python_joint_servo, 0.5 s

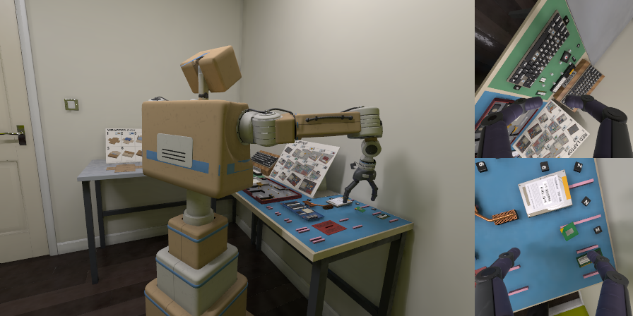R joints 106 60 -113 69 -71 13 148, 451 -519 70, 17 7 -98, 67 -74 7, 111, tips 0 -64 146, 0 63 147. L joints 122 61 -106 120 -62 -11 -17, 491 314 213, 62 -17 -76, 77 31 56, 32, tips 0 25 130, 0 -24 130. Torso joints 453. Base. Camera -583 -611 400, 80 58 -19, 59 -80 4
right.servo_j([1.844, 1.050, -1.976, 1.206, -1.239, 0.219, 2.577])
right.gripper.move(0.111)
right.move_thumb(0.000, -0.064, 0.146)
right.move_index(0.000, 0.063, 0.147)
left.servo_j([2.121, 1.071, -1.858, 2.086, -1.082, -0.187, -0.305])
left.gripper.move(0.032)
left.move_thumb(0.000, 0.025, 0.130)
left.move_index(0.000, -0.024, 0.130)
torso.move(0.453)
base.move(0.000, 0.000, 0.000)

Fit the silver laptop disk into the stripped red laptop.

right.servo_j([1.840, 1.043, -1.978, 1.196, -1.237, 0.221, 2.575])
right.gripper.move(0.110)
left.servo_j([2.117, 1.066, -1.859, 2.077, -1.079, -0.186, -0.309])
left.move_index(0.000, -0.024, 0.131)
base.move(-0.053, -0.051, 0.248)
